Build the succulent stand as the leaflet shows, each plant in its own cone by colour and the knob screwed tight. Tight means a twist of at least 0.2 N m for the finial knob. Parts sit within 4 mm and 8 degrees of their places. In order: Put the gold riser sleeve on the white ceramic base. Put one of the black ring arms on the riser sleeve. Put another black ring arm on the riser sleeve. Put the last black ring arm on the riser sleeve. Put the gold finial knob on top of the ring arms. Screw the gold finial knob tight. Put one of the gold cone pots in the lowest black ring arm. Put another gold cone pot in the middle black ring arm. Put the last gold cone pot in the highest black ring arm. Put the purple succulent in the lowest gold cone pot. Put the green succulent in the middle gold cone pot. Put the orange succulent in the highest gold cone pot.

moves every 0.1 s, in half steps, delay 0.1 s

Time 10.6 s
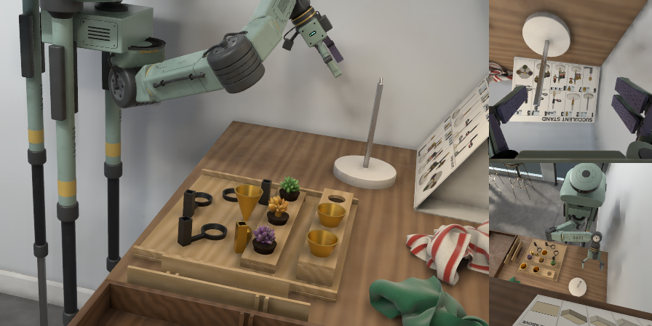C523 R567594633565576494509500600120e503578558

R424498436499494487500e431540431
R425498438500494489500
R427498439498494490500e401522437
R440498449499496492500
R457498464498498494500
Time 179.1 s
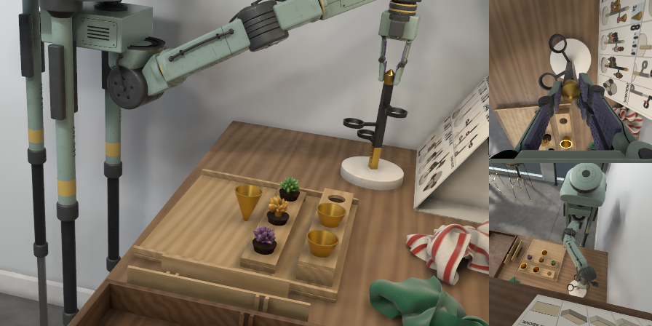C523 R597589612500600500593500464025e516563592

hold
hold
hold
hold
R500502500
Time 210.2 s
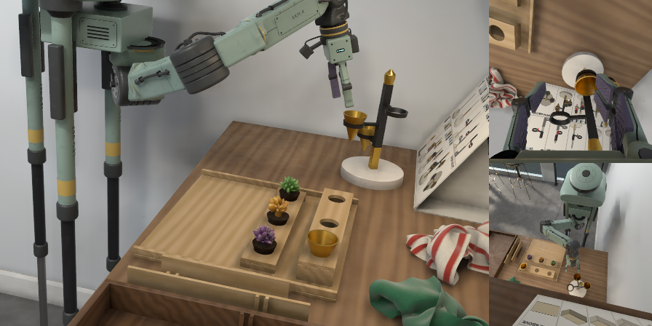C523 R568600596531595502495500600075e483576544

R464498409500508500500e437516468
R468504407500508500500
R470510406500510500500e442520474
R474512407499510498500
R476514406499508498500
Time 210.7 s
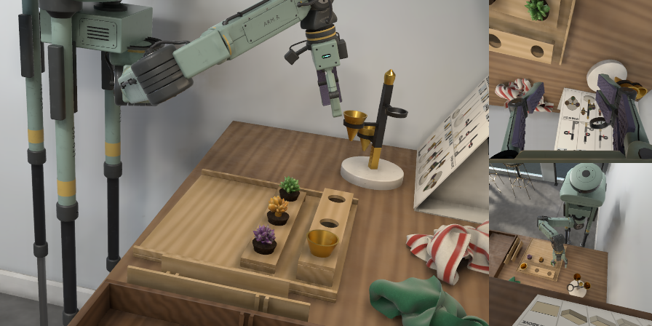C523 R558600572532595500502500600080e466581535

R479514407497508499500e454520484
R476516406498510501500
R477518408500510500500e456518488
R480520409499508498500
R483522407499508498504
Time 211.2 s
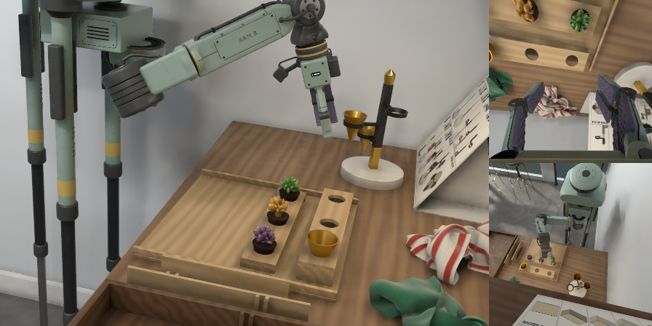C523 R552604547533595497510500599080e454588531

R488522410499508498500e476518495
R490524409500508500500
R491526404497510499500
R493528405497508499500e490516496
R493532405499508498500
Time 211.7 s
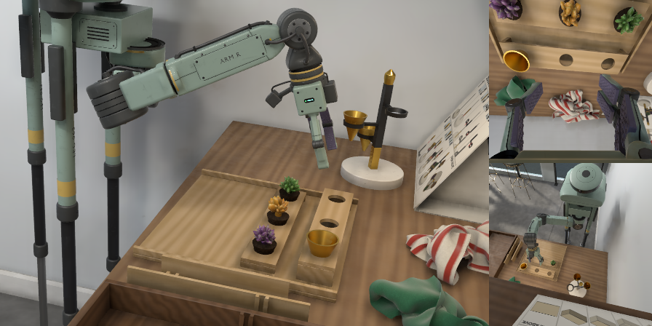C523 R548610522533594495518500598084e448594529

R492536408
R493542414497504499503e498520496
R496544417498502501503
R499538435498500501503
R502532458497500499495
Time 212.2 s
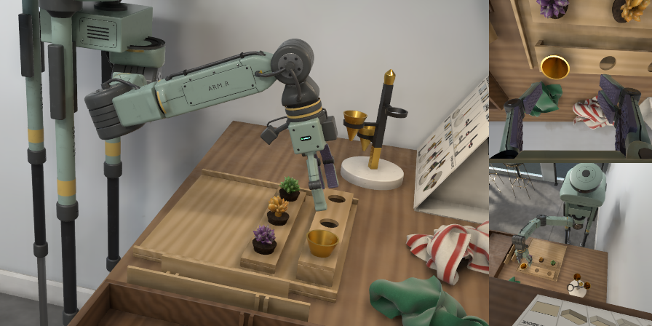C523 R546620498533594493522499598087e447599528

R502518480
hold
R502498499500500500500
hold
R500500500
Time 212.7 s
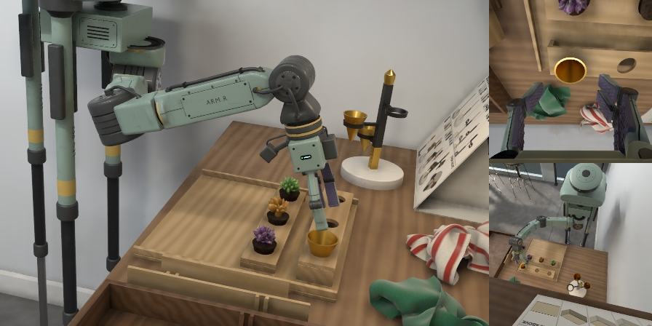C523 R547625492534594493522500598082e449601528

hold
hold
hold
R501508502
R501516502
R502526499e493508499
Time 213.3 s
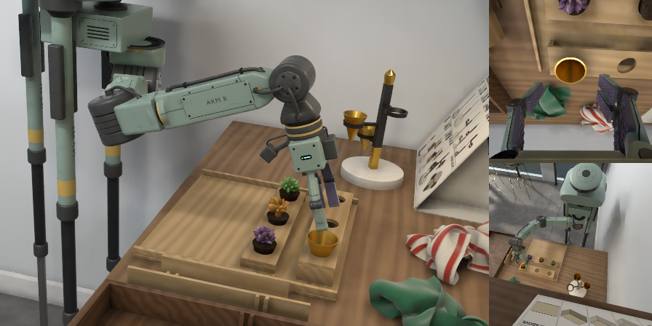C523 R547625492534594493522500598082e448601528

R502532499
R502534499
R502534499
R502528499
R500518500
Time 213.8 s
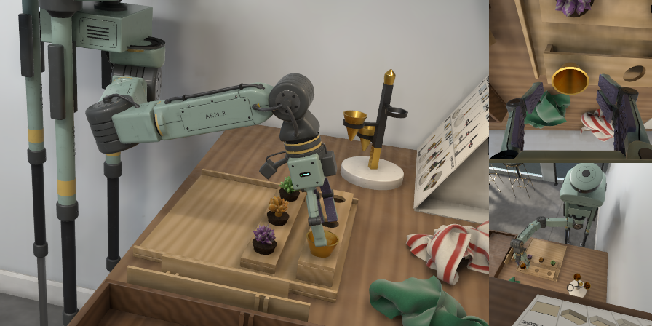C523 R547633492534594493522500598082e447606528

R500510500
hold
hold
hold
R500500500500500500485
hold
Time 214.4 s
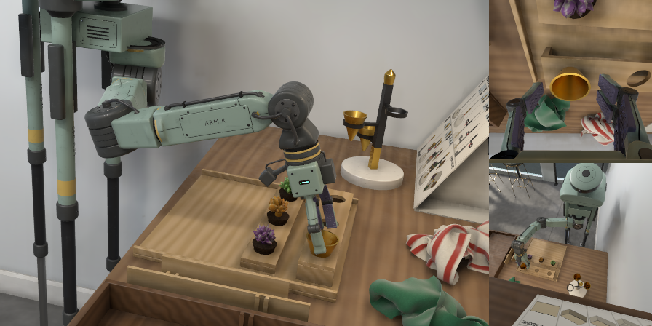C523 R547636492534594493522500598082e447607527

hold
hold
hold
hold
R500500500500500500487
hold
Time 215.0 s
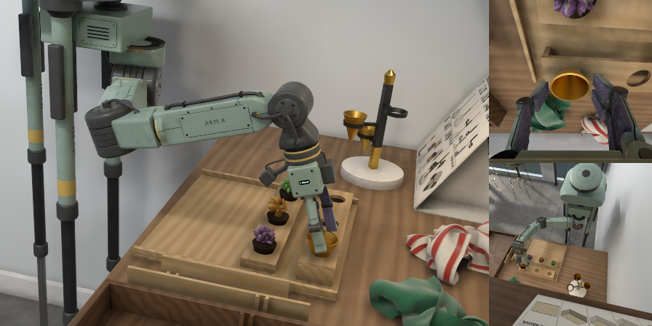C523 R547636492534594493521500598067e447607527

hold
hold
hold
hold
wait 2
R500482500
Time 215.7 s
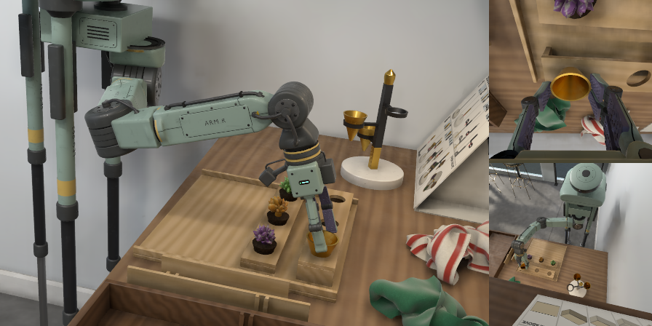C523 R547636492534594492522500598058e447607527

R498460501
R499434503500498500500e510460502
R501418508500492500500
R510414520500482500500
R521420530500474500500
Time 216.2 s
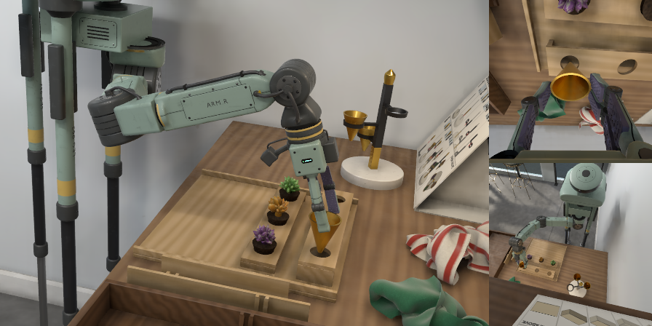C523 R547624492534594494519500598058e449600528

R527430543500472500500e534460510
R528436551500470500500
R530444557500470500500
R535448559500470500500
R539452564500470500500e542470517
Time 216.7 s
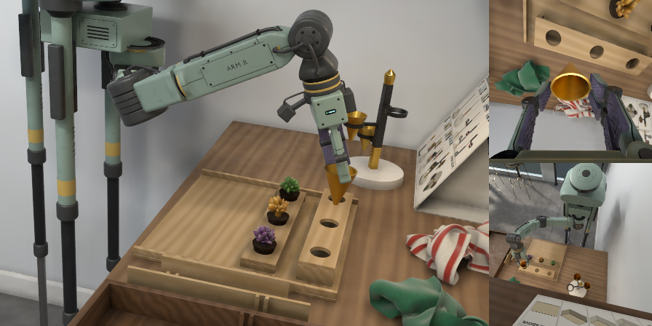C523 R554605504534594503493500600058e458591531

R538456566500470500500
R538462571500470500500
R536468572500470500500
R538470571500470500500e542480522
R537470569500470500500
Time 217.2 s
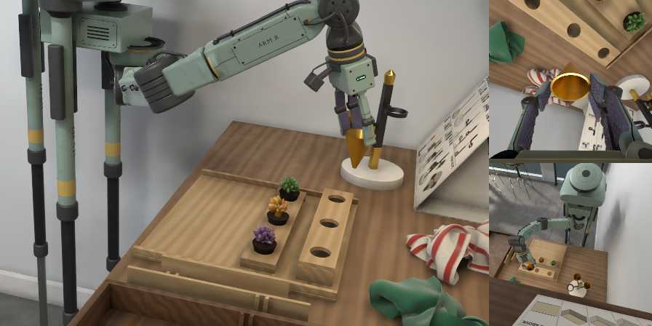C523 R564594522532594512466500594058e470584536

R540474570499470498500
R541478572499470498500
R543480573502470499500e552482532
R544480575502470499500
R541480574500470500500
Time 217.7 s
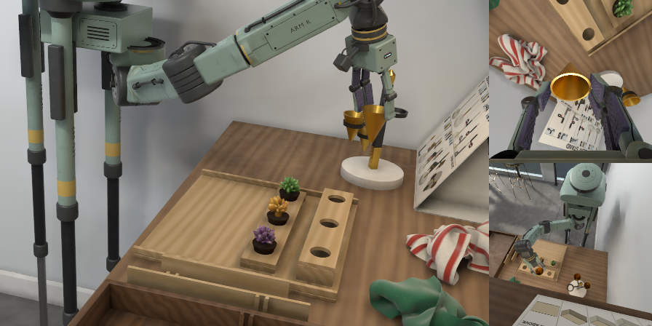C523 R575587541528594520441500581058e483580543

R537484573500470500500
R538486575500470500500
R539488579499470498500e548484547
R539490579499470498500
R536494576500470500500
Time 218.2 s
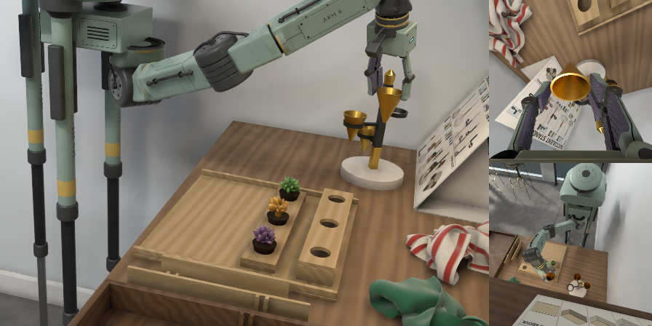C523 R585583562521594528421500561058e498576555

R535496574500472500500
R537500573499474498500
R539506579499480498500
R537512578500490500500e532496545
R528514567500496500500
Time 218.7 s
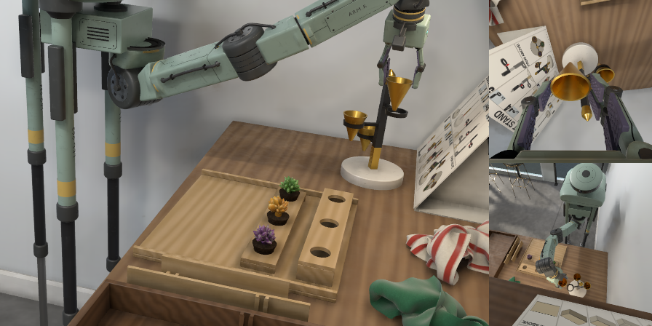C523 R595583582514594532408500539058e511574571

R517510547
R507504523
R503500507
hold
R500500500
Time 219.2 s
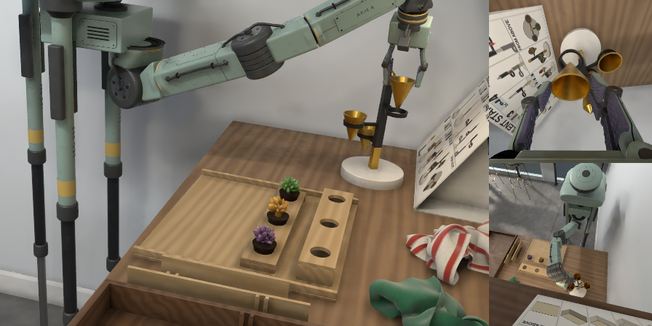C523 R600585593513594532407500538058e514574575

hold
R500506500
R498512501
R501520502
R501526502
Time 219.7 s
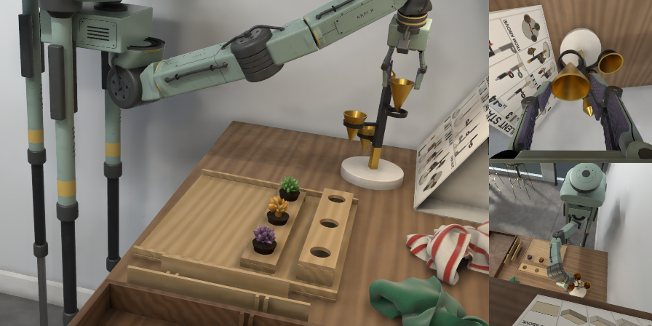C523 R600587593513594532407500538058e514575574

R501530502
R500532500
R500530500
R500528500
R500522500
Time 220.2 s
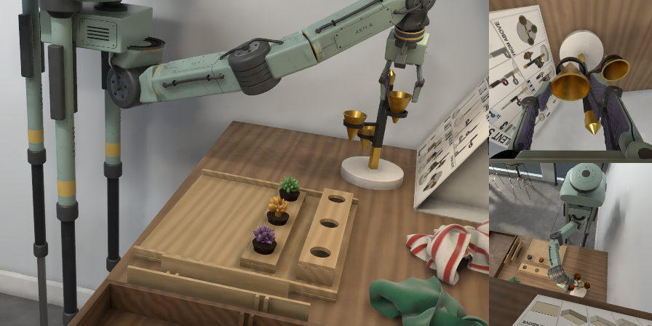C523 R600595594513594532407500538058e513581568

R500518500
hold
hold
hold
R498502501
R498506501
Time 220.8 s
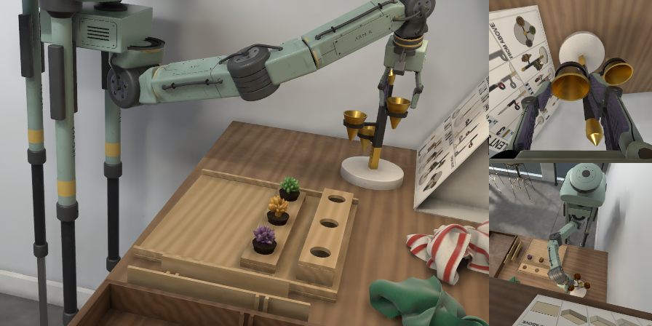C523 R600598594513594532407500538058e513584566

R500508500
R500508500
R500508500
R500508500e497498497
hold
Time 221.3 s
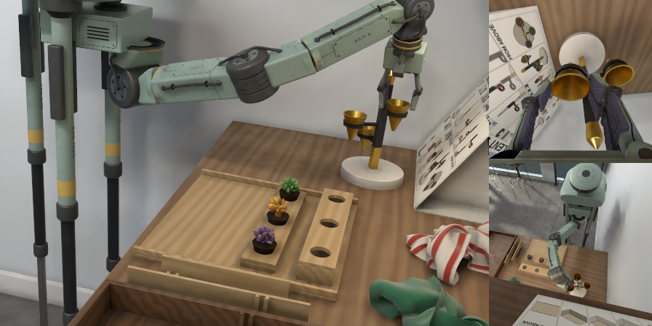C523 R600599593514594532407501538058e512585565

hold
hold
R500508500499500503517
hold
hold
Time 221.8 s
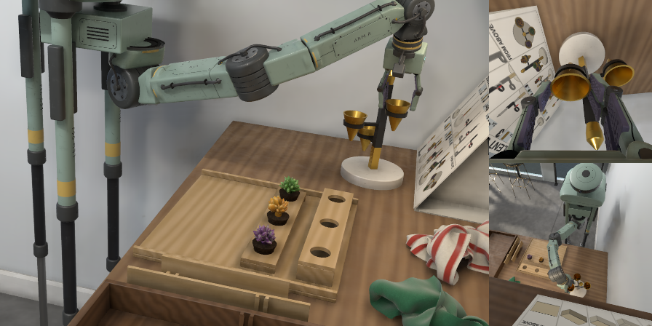C523 R600600593513594532407500538060e512584566

R498502501
hold
R500500500
hold
hold
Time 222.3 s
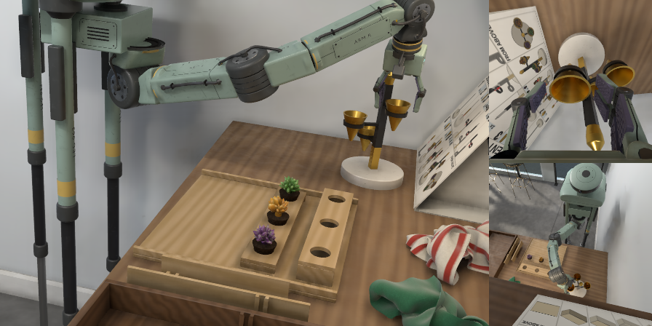C523 R600600594513594532407500538075e512585565

hold
R495482487
R486466471
R471458451500504500500
R461462436500510500500
R456472431499520503500e456486457
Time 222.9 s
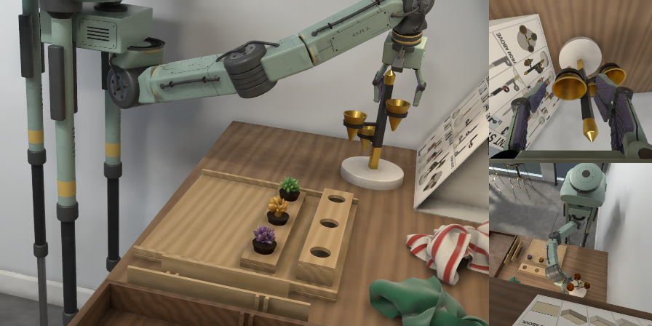C523 R597595588513594531408500539075e510582564

R455484434498528505500
R458494440498532505500
R458498440499534507500
R455502439499534507500e451498460
R456504440498532505500
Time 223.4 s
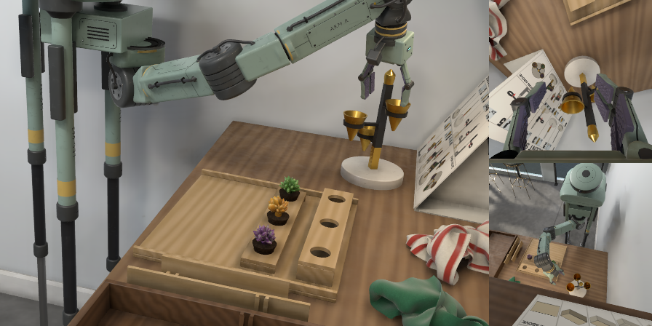C523 R585590570517595526421498561075e498581552

R454506441498532505500
R455508443500532506500
R455514443499532507500
R455516443498532505500e441492473
R453514444498534505500e434478476
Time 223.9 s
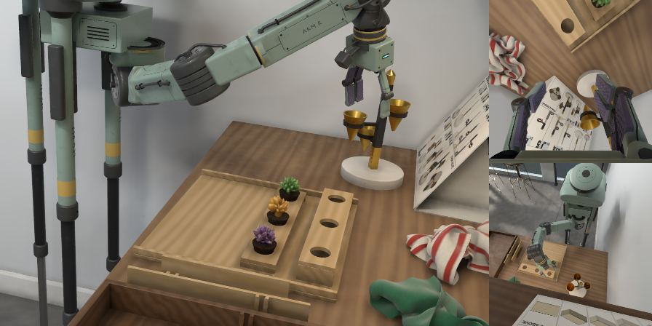C523 R573592555520596519443495582075e484582542

R454512446499532507500
R456514447500532506500
R455522445500532504500e448502480
R455522445498532505500
R454520446498532505500
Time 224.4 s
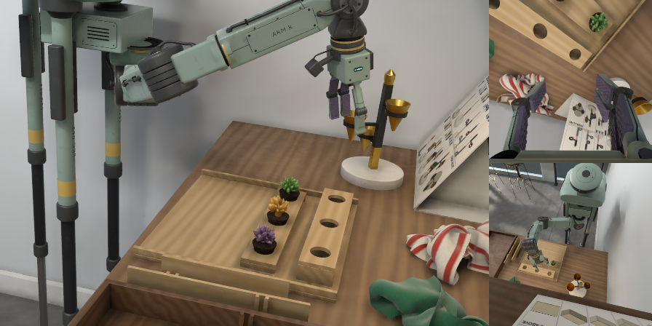C523 R561597540520597512471494595075e469580536

R454522446498532505500
R453526444499534507500
R452526446499532507500e455502491
R453528448498532505500
R453530448498532505500
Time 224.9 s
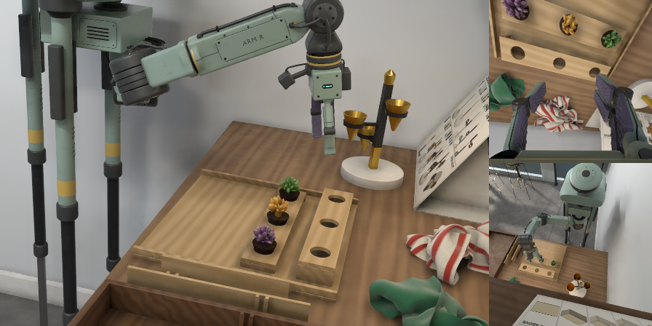C523 R548603525517598505501495600075e456582533

R455532449498532505500
R455532449499534507500e464506496
R456532451499532507500
R458534450498532505500
R458542450498530505500
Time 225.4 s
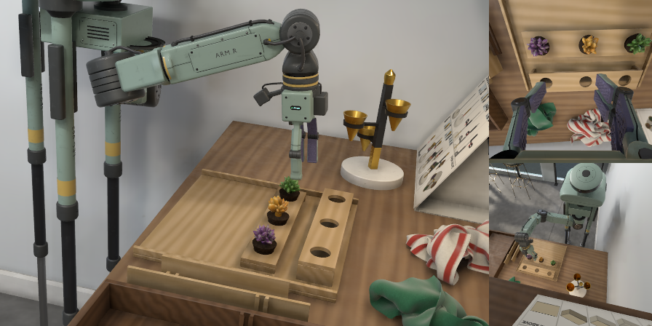C523 R535612512513599498531498595075e446584531

R454554447499524503500e462518496
R453562450499516503500
R462556461
R477546477
R490526491
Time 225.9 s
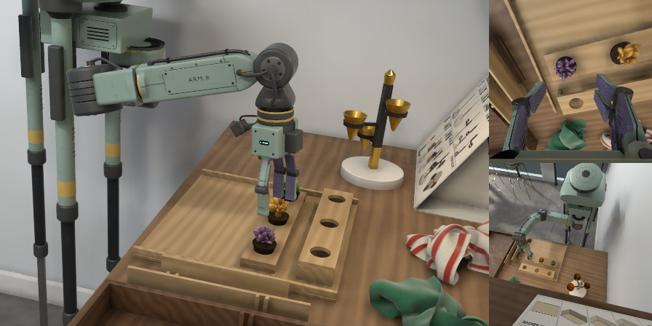C523 R524626499509599495549500587075e436590530

hold
R500500500
hold
R500500500500500500503
R500506500
R500512500500502500495
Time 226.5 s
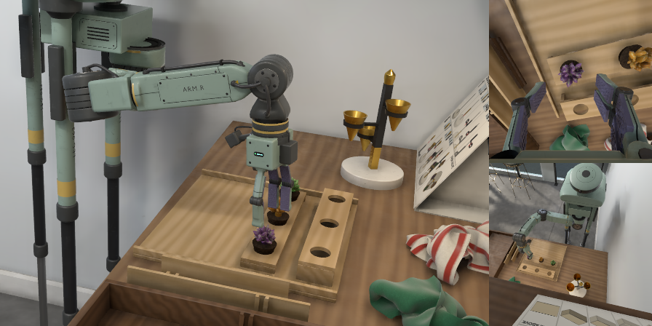C523 R523629498509599495548500587075e435592530

R500522500
R499528503500500500491
R497530503500500500500e491510499
R497530503
R497522503
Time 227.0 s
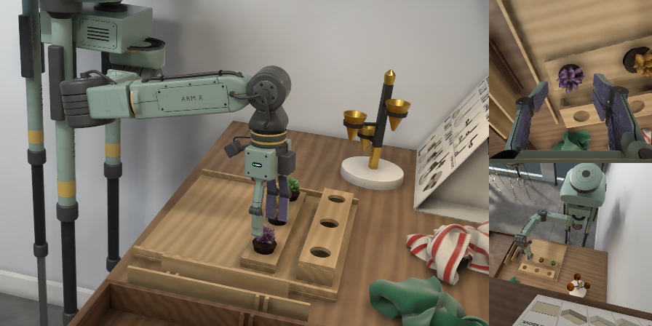C523 R523635498509599495549500587068e434595529

R498518501
hold
R500502500500500500503
hold
hold
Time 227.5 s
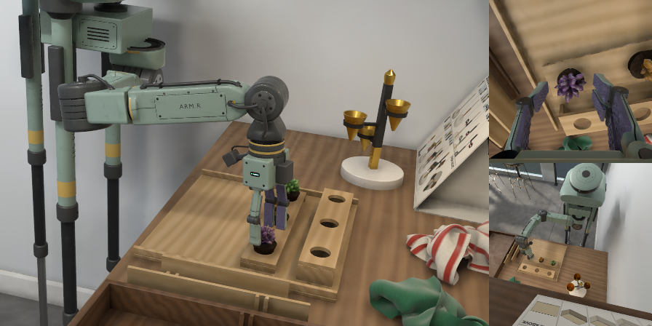C523 R522639498509599495549500587069e433597529

R500500500500500500495
hold
hold
hold
R501502502500500500488
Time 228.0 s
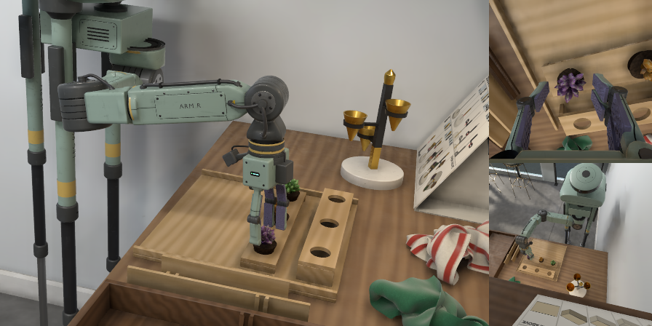C523 R522639498509599495549500587066e433597529

R501504502500500500477
hold
hold
hold
hold
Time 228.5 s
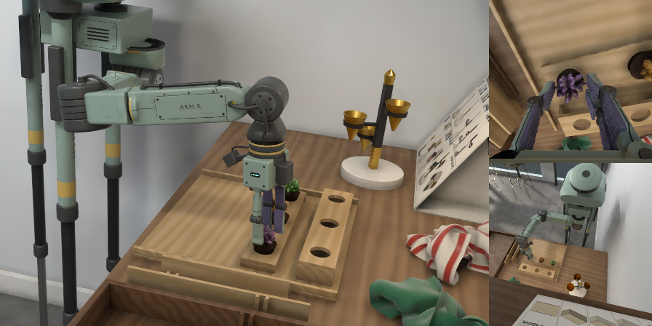C523 R522639499509599495549500587047e433597529

hold
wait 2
R500494500
R502488499
R502478499
R500474500
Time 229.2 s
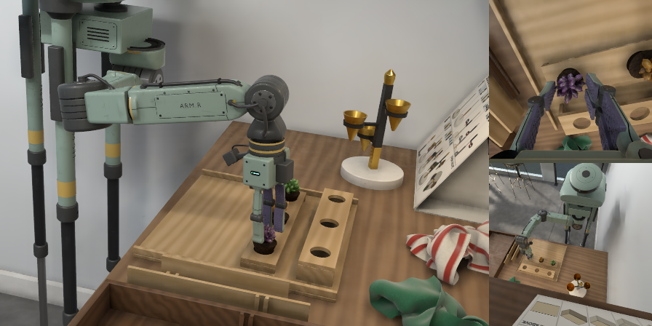C523 R522638499509599495549500587046e433597529

R500470500
R500470500
R502476499
R502482499e505484502
hold
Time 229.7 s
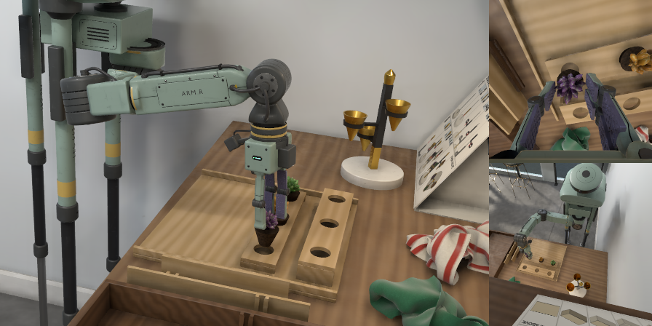C523 R523631499509599495549500587046e434594529

hold
hold
hold
R497484514
R493466531500502500500
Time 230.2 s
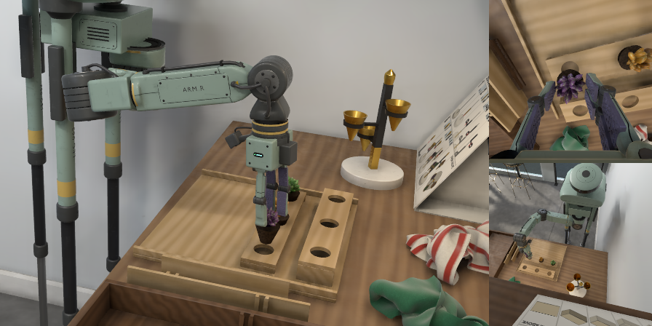C523 R523630498509599495549500587046e435592530

R493452551500506500500
R496448569501510502500e489466509
R501454582501512502500
R508464588501514502500
R511474589503516501500e506472508
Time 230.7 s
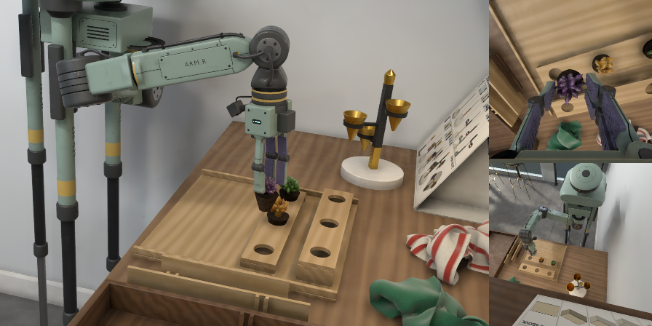C523 R522618513509599494555501584046e432586531

R514478592502516499500
R518480594502518499500
R520484591502518499500e525470507
R523488592501516502500
R524488594500516500500
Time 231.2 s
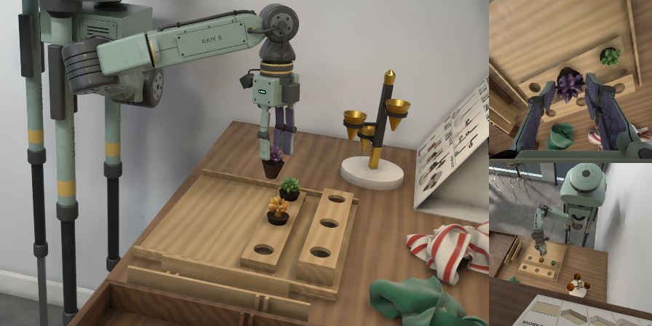C523 R526613537508599493567500574046e435578533

R526490593502516499500e538468513
R528492593502516499500e549480508
R528494593502516499500e562496503
R529496590502516499500
R532494588500516500500
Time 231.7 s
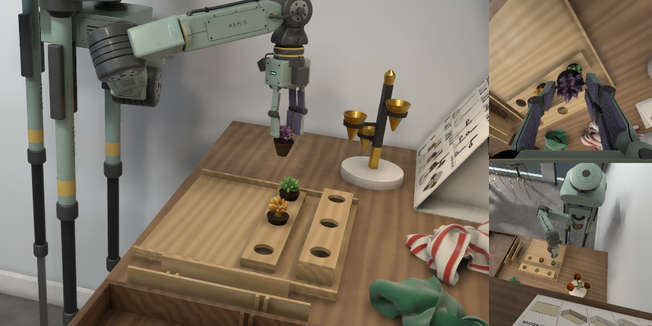C523 R533610562506599492578500563046e447572536

R535490589500516500500e574482521
R536490591500516500500e580494521
R537492584502516499500
R540494585502518499500e579492530
R540498587502518499500e587500533
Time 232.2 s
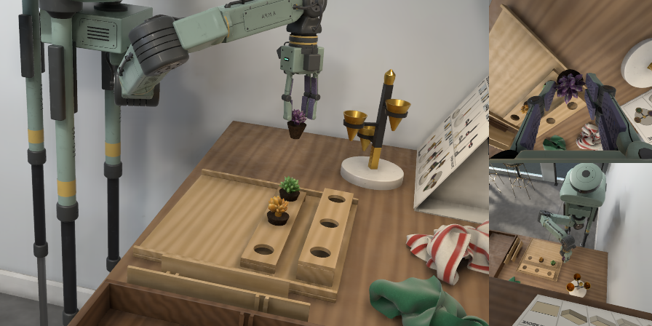C523 R542608586505599491586501550046e467568542

R544500586500516500500
R548498584500516500500e584500545
R548496580501516497500e583510548
R552498578501516497500
R555498575500516500500
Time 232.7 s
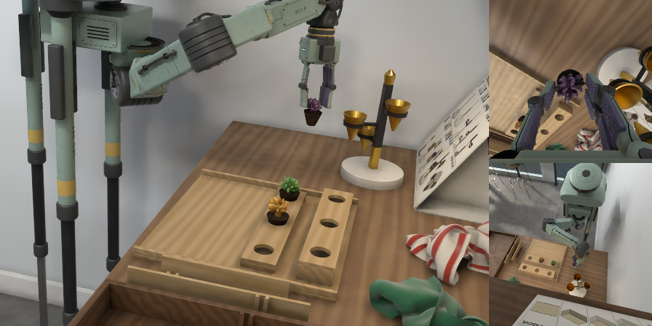C523 R554607609503599490593501536046e490568553

R559496573500516500500
R566498570499516498500
R571500561501516497500
R579502554501514497500
R584506541501512497500e550506574
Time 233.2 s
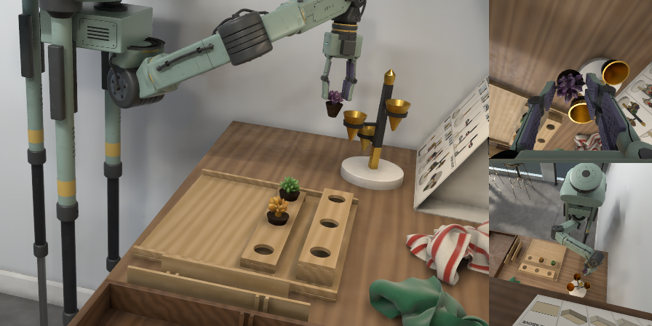C523 R571607628500599490598502521046e508567572

R587512516
R586516494499502498500
R569520478
R548518474
R523508482
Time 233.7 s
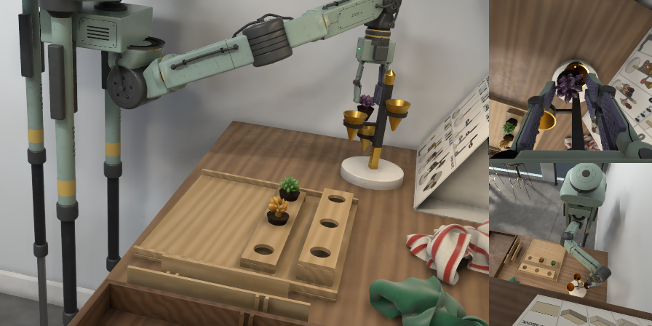C523 R592610632499599490599502515046e520572589

R507502491
R501500497499500498500
hold
R499500498
R497504499
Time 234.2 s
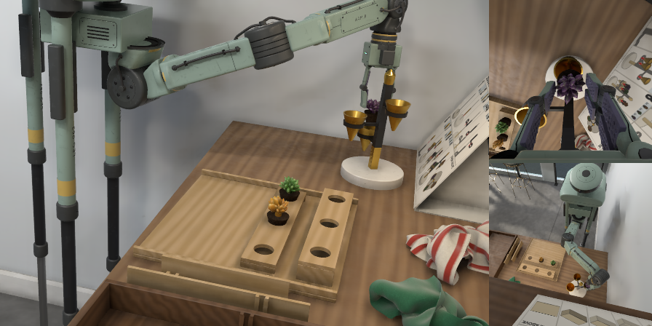C523 R595612630501599490599501515046e521573589

R496508502
R496516502
R496520502e496502491
R496524502
R496524502
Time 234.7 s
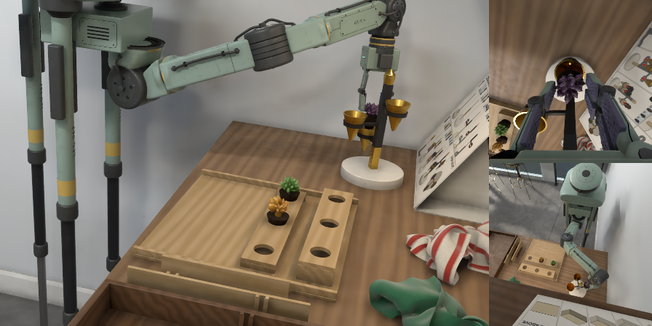C523 R594615630501599489599501515046e520574587

R496524502
R498522501
R499518498
R499512498
R500506500
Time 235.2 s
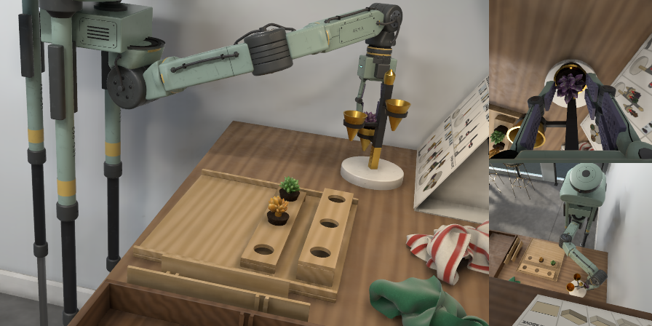C523 R593621630501599489599501515046e520576585

hold
hold
hold
R500504500
R500508500
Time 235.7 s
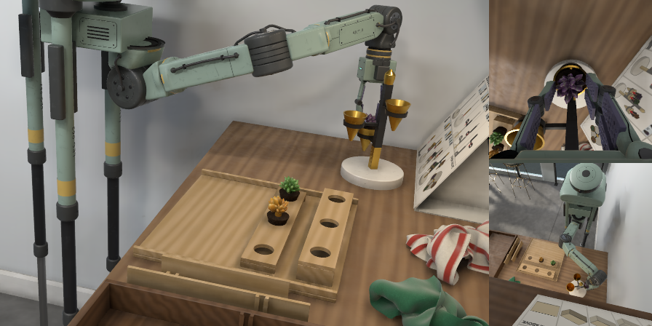C523 R593622630501599490599501515046e520577585

R502508499
R502508499
R500506500
R500506500
hold
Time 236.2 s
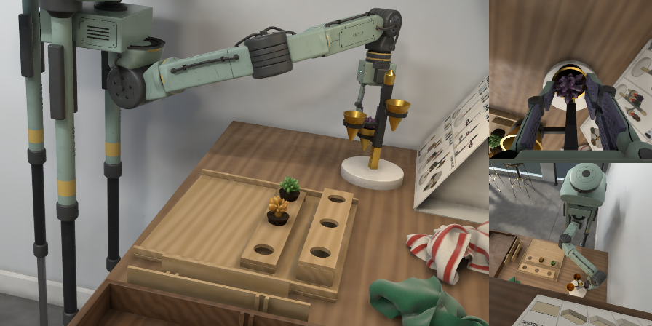C523 R594623630501599490599500515046e521578584

hold
hold
R500500500
R500500500500500500518
hold
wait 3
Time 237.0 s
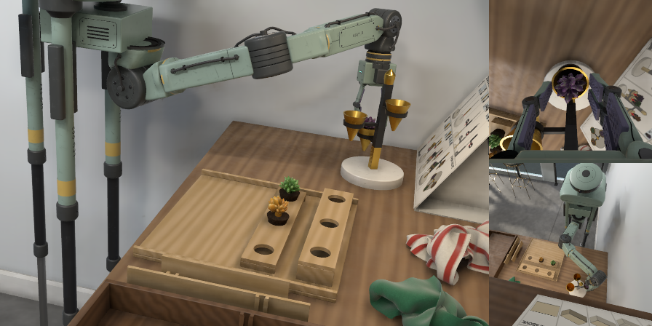C523 R594624630501599490599500515060e521578584

hold
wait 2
R499480503
R495460509e495478515
R484438520
R473430524500498500500
